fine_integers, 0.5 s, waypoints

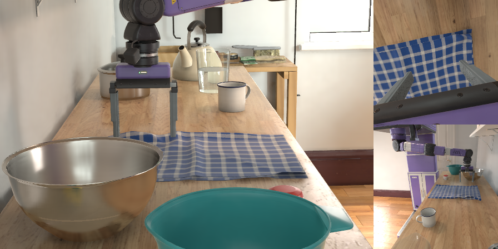R 336 671 87, 0 1 -100, 0 100 1, 108. Camera -946 603 424, 97 -2 -25, -2 -100 -2
33553,67147,8732,50,-31370,-180,10797

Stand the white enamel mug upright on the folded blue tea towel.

47198,61375,13150,-3655,-31429,-479,10797
